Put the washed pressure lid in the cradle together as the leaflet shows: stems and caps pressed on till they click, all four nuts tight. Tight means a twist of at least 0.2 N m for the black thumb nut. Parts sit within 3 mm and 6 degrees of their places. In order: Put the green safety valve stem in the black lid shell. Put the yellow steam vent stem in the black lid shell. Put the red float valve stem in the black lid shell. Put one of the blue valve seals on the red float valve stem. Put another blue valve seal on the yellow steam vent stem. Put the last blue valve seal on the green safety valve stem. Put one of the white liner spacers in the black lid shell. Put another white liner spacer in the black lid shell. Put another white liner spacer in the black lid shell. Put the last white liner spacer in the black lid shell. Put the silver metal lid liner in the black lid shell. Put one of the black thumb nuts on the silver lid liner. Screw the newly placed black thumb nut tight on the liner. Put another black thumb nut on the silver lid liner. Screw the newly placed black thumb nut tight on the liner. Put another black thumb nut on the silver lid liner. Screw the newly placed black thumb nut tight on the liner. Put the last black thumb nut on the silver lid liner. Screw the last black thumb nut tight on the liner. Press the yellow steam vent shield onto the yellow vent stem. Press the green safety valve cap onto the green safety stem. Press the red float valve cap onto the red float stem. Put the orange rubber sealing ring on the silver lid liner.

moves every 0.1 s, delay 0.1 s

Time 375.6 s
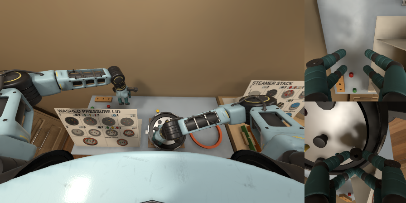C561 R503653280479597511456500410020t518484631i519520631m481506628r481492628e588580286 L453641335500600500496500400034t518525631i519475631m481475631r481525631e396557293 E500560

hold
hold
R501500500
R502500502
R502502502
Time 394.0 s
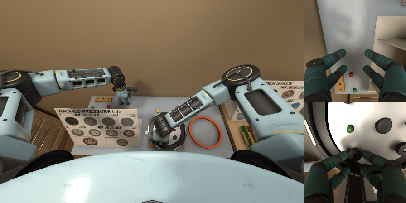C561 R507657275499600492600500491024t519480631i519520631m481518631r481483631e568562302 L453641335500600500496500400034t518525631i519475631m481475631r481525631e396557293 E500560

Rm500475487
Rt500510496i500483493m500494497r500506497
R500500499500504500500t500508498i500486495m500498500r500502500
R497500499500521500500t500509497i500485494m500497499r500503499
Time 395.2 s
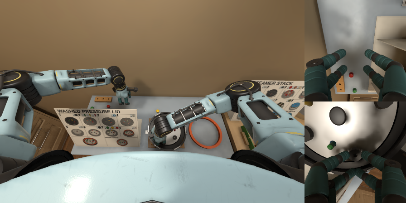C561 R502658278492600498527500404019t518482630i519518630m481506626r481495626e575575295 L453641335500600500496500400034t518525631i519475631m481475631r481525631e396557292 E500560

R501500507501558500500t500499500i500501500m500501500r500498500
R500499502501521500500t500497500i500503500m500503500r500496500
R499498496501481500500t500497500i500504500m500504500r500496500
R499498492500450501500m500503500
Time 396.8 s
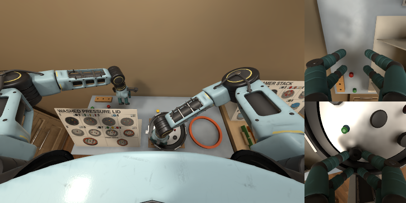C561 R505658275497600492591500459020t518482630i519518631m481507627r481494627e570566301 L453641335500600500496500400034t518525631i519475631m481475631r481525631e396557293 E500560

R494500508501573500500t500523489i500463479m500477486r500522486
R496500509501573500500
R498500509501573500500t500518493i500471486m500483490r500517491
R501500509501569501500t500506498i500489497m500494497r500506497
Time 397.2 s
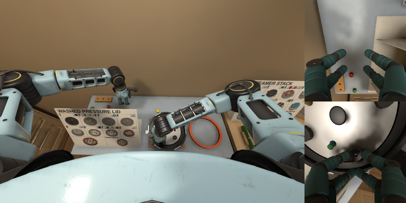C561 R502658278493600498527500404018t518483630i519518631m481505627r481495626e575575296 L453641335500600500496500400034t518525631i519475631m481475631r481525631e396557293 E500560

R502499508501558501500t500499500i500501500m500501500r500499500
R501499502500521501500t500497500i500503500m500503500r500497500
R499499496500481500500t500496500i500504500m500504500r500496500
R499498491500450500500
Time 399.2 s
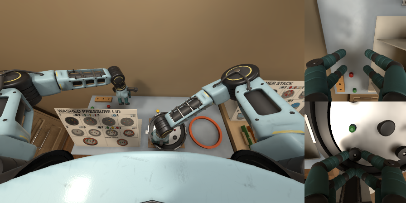C561 R506658275499600492599500489019t519482630i519518631m481506627r481494627e568563302 L453641335500600500496500400034t518525631i519475631m481475631r481525631e396557293 E500560

R492500504500567500500t500523489i500464479m500478486r500521486
R492500506500572500500m500479487r500521487
R494500508500573500500t500522490i500465480
R496500509500574500500
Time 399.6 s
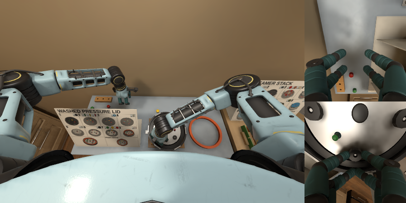C561 R503658277494600494566500425019t519483630i519518631m481505626r481495626e573571298 L453641335500600500496500400034t518525631i519475631m481475631r481525631e396557293 E500560

R497499509501573500500t500517493i500473487m500484491r500516491
R499499509501569500500t500506498i500490497m500494497r500505497
R501500508501558500500t500499500i500501500m500501500r500499500
R500499502501521501500t500497500i500503500m500503500r500497500
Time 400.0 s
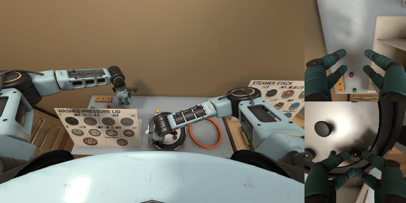C561 R502658280492600501484500401020t519483630i519518631m481505627r481494627e578579292 L453641335500600500496500400034t518525631i519475631m481475631r481525631e396557293 E500560

R499498496501481500500t500495500i500504500m500505500r500496500e497491507
R499498491500449500500e491479516
R500498489500434500500t500498500m500508501r500493501
R503499488500428500500m500510503r500490503
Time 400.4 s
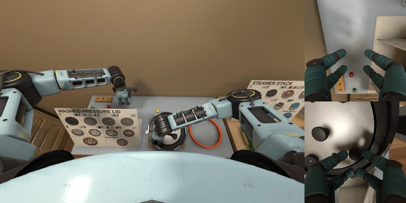C561 R502657280492600501487500401028t519478630i519523631m481510627r481490627e578579293 L453641335500600500496500400034t518525631i519475631m481475631r481525631e396557293 E500560

R505499488500427500500t500500501m500510503r500490503
R507500490500427500500t500499501m500508503r500492503
R508500492500427500500t500503501i500494500m500499502r500501502
R509501494500431500500t500505500m500498501r500502501
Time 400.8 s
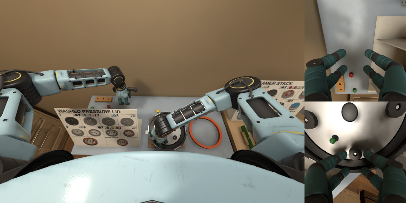C561 R503657276494600495567501426030t519477631i519523631m481520630r481480630e573570298 L453641335500600500496500400034t518525631i519475631m481475631r481525631e396557293 E500560

R508501496499442499500t500505500i500494500m500496501r500504501
R504501499499479499500t500501500i500498500m500499500r500501500
R498501501500519500500t500509497i500484494m500486495r500514495
R494501503500551500500t500518492i500470485m500473486r500527486
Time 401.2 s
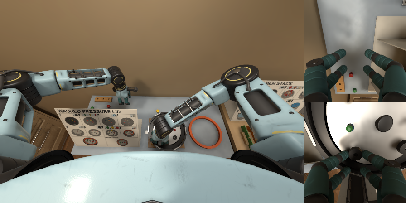C561 R506658275499600492599500484023t519481631i519520632m481518631r481483631e567563302 L453641335500600500496500400034t518525631i519475631m481475631r481525631e396557293 E500560

R492501504500566500500t500523488i500463478m500468480r500532480
R493500506500572500500t500521489i500466480m500480487r500520487
R494500507501573500500t500519491i500468482m500483489r500517489
R496500509501573500500i500467481m500482489r500518489
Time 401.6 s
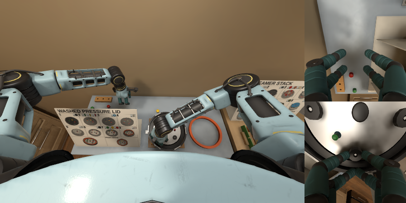C561 R503658277494600494566499425018t519483630i519518631m481505626r481495626e572570298 L453641335500600500496500400034t518525631i519475631m481475631r481525631e396557293 E500560

R498500509501573500500t500516493i500473486m500485491r500515491
R500500509501569501500t500506498i500490496m500495497r500505497
R501499508501558501500t500499500i500501500m500501500r500499500
R501499502500521501500t500497500i500503500m500503500r500497500
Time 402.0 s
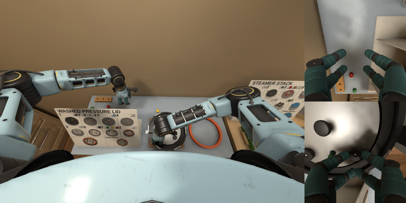C561 R502658280492600500495500400019t519483630i519518631m481505626r481495626e577579292 L453641335500600500496500400034t518525631i519475631m481475631r481525631e396557293 E500560

R500499496500481500500t500496500i500504500m500504500r500496500
R500499491500450500500
R500498489500435500500m500507501r500493501
R503499488500429500500m500509503r500490503
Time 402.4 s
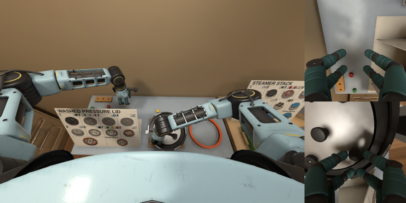C561 R502658280492600501487500401028t518478630i519522631m481510626r481491626e578579292 L453641335500600500496500400034t518525631i519475631m481475631r481525631e396557293 E500560

R505499488500427500500t500499501i500501500m500510504r500490504
R507500490500426500500m500508503r500492503
R508500493500427500500t500503501i500495500m500500502r500500502
R509500495500431500500t500504500i500495500
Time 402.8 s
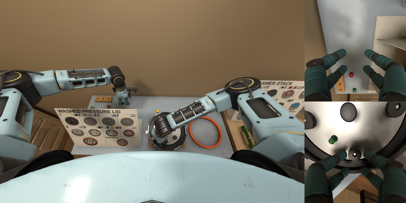C561 R504658276494600495567500426030t518477631i519523631m481519630r481481630e573570298 L453641335500600500496500400034t518525631i519475631m481475631r481525631e396557293 E500560

R509501496500439500500t500505500i500495500
R507501497500459500500t500503499i500496499m500496499r500504499
R504501498500479500500t500512496i500482493m500483493r500517493
R502500499t500520491i500470485m500472485r500528485
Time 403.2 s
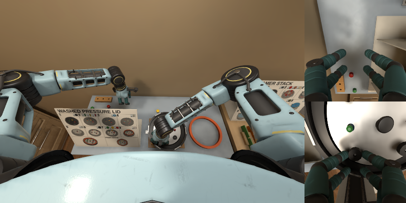C561 R506658275499600492600501490023t519481631i519520631m481517631r481483631e568563302 L453641335500600500496500400034t518525631i519475631m481475631r481525631e396557293 E500560

Rt500521490i500469483m500474485r500526485
Rt500520492i500471486m500484492r500516492
R501500499500504500500t500520492i500470485m500483491r500517491
R498500500500520500500t500523489i500465480m500479487r500521487
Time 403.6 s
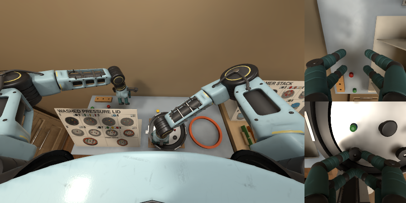C561 R507658275499600492600500497019t519483630i519518630m481505626r481495626e567562302 L453641335500600500496500400034t518525631i519475631m481475631r481525631e396557293 E500560

R495499501500540500500t500524489m500478486r500522486
R493499503500557500500t500523489m500479486r500521486
R493499505500567500500i500466481m500479487r500521487
R493499507500572500500
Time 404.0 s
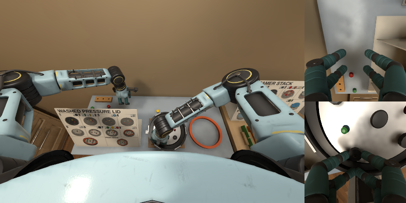C561 R505658275496600492591500459019t518483630i519518630m481505627r481495626e570566300 L453641335500600500496500400034t518525631i519475631m481475631r481525631e396557293 E500560

R494499508500574500500
R497499508501574500500
R499499509501573500500t500517493i500474487m500485491r500515491
R501499508501569500500t500506498i500491497m500495497r500505497
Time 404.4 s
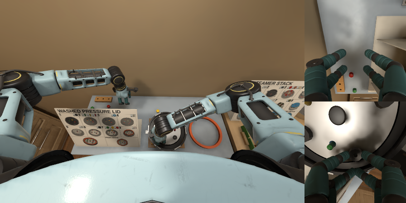C561 R503658278492600496537499407019t518483630i519518630m481505627r481495627e576575295 L453641335500600500496500400034t518525631i519475631m481475631r481525631e396557293 E500560

R502499507500558500500t500499500i500501500m500501500r500499500
R501498502500521500500t500497500i500503500m500503500r500497500e502503497
R499497496500481500500t500496500i500504500m500504500r500496500
R498498491501449500500
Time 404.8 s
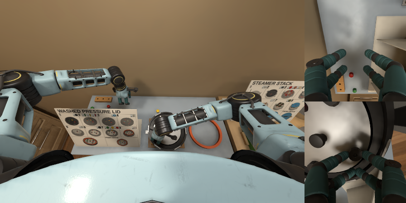C561 R503658281492600503462500408024t518481630i519520631m481507627r481493627e579582290 L453641335500600500496500400034t518525631i519475631m481475631r481525631e396557293 E500560

R499499489500434500500t500498500i500501500
R502499489500428500500m500509502r500491502
R505499489500427500500i500501500m500511503r500489503
R508499490500427500500m500510503r500490503
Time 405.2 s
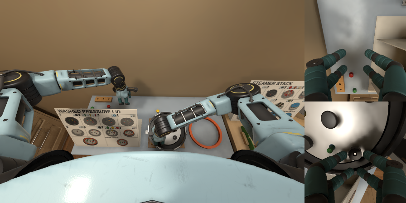C561 R502658278492600498529500404029t518478630i519522631m481512627r481488627e575575296 L453641335500600500496500400034t518525631i519475631m481475631r481525631e396557293 E500560

R509500492500428500500t500503501i500496501m500501503r500499503
R509500494500431500500
R508501496499442500500t500504501i500495500m500497501r500503501
R504500498499479500500t501505500i500495500m500497500r500503500
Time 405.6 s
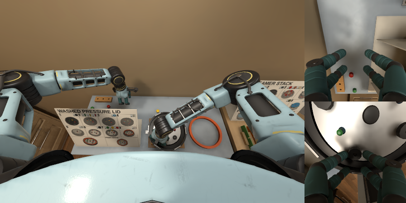C561 R505658275496600493592501461025t518480631i519520632m481518631r481482631e570566301 L453641335500600500496500400034t518525631i519475631m481475631r481525631e396557293 E500560

R498500500500519500500t500509497i500485495m500486495r500513495
R494501502500551500500t500517492i500471486m500474487r500526487
R493501504500566500500t500520490i500467482m500472484r500528484
R494501506500572500500t500517492i500472485m500485491r500516491
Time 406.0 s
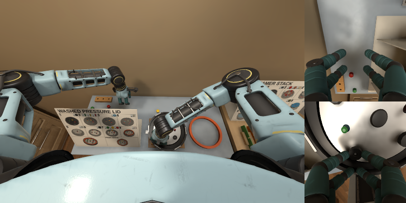C561 R505658275497600492595500467020t518482631i519519632m481510629r481490629e570566301 L453641335500600500496500400034t518525631i519475631m481475631r481525631e397557293 E500560

R495500508500573500500t500516493i500474487m500487492r500513492
R497500509500573500500i500473487m500486492r500514492
R499500510500573500500t501513495i500478491m500488494r500512494
R501500509501569500500t500505498i500492497m500496498r500504498
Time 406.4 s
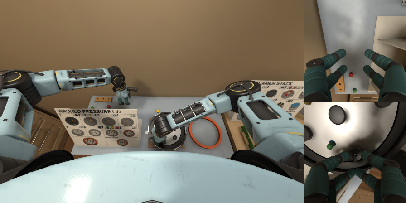C561 R502658278492600497527500404019t518482630i519517631m481505627r481495627e576575295 L453641335500600500496500400034t518525631i519475631m481475631r481525631e396557293 E500560

R503499507501558500500t500499500i500501500m500501500r500499500
R502498502501521500500t500497500i500503500m500503500r500497500
R500498496500481500500t500495500i500505500m500505500r500495500
R499498492500450500500
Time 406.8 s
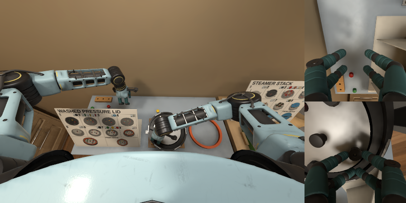C561 R503658281492600503462500408024t518480630i519520631m481507627r481493627e579582290 L453641335500600500496500400034t518525631i519475631m481475631r481525631e396557293 E500560

R499499490500435500500t500499500m500508501r500492501e487475519
R502499489500429500500m500510503r500491503
R504499489500427500500m500510503r500490503
R507499490500426500500t501500501
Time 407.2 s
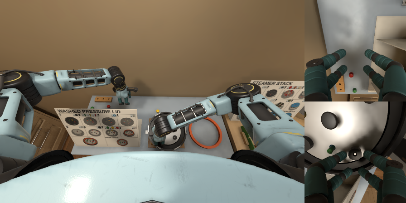C561 R502658278492600498529500404030t518477630i519523631m481515628r481485628e576574296 L453641335500600500496500400034t518525631i519475631m481475631r481525631e396557293 E500560

R508500492500427500500t501503501i500495500m500499502r500501502
R510501494499431500500t500504501m500497501r500503501
R510501496499439500500t500505500i500495500
R507501498500459500500t500507498i500490497m500491497r500509497
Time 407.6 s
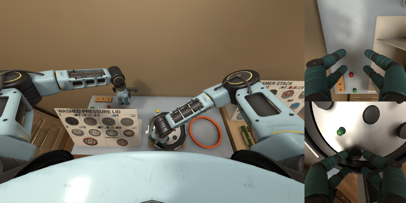C561 R505658275496600493588500452026t519479631i519521631m481520631r481481631e569566301 L453641335500600500496500400034t518525631i519475631m481475631r481525631e396557293 E500560

R504500499500479500500t500514495i500479492m500480492r500519492
Rt500518492i500473487m500476488r500524488
Rt500515494i500477490m500485493r500514493
Rt500511496i500483493m500495498r500505498
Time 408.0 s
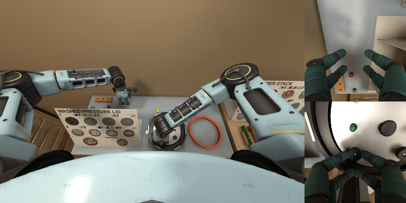C561 R507658275499600492600500496020t519482631i519518631m481506627r481493627e567562302 L453641335500600500496500400034t518525631i519475631m481475631r481525631e396557293 E500560

R500499499500504500500i500482493
R498500500500520500500t500517493i500474487m500487492r500513493
R495500500500540500500t500518492i500472486m500485491r500515491
R492500502501557500500t500519492i500471486m500484491r500516491
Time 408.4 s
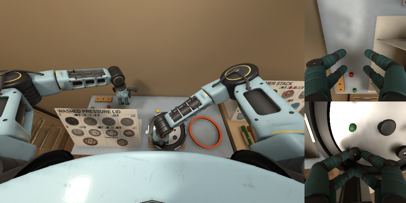C561 R506658275499600491599500489020t519482631i519518631m481506627r481494627e567563302 L453641335500600500496500400034t518525631i519475631m481475631r481525631e396557293 E500560

R492500504501567500500t500519492i500471485m500484491
R493500506500572500500t500520491i500469484m500483490r500517490
R494500508500574500500t500520492r500517491
R496500509500574500500i500470485
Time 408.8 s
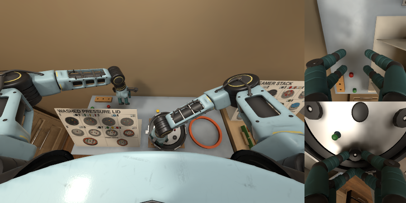C561 R503658276494600494566500425019t518483630i519518631m481505627r481495627e573570298 L453641335500600500496500400034t518525631i519475631m481475631r481525631e396557293 E500560

R498500509501573500500t500515494i500476489m500487493r500513493
R501500509501569500500t500505498i500492497m500496498r500504498
R502500507501558500500t500499500i500501500m500501500r500499500
R501499502500521501500t500497500i500503500m500503500r500497500
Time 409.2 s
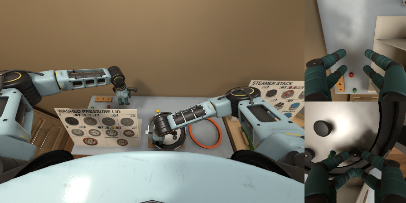C561 R502658280492600501484500401020t518482630i519518631m481506627r481495627e578579292 L453641335500600500496500400034t518525631i519475631m481475631r481525631e396557293 E500560

R499498496500481501500t500495500i500504500m500504500r500495500
R499498491500449500500t500494500i500505500m500511502r500489502
R500499489500434500500t500497500i500503500m500512503r500488503
R502499489500428500500i500501500m500511503r500489503
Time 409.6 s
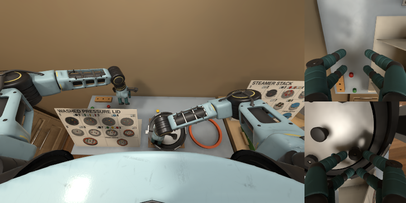C561 R502658280492600501487500401030t518477631i519523631m481511628r481489628e578579292 L453641335500600500496500400034t518525631i519475631m481475631r481525631e396557293 E500560

R505499489500427500500m500507502r500493502
R507499490500427500500m500504501r500495501
R509499492500428500500t500504501i500495500m500497501r500503501
R509500494500431500500
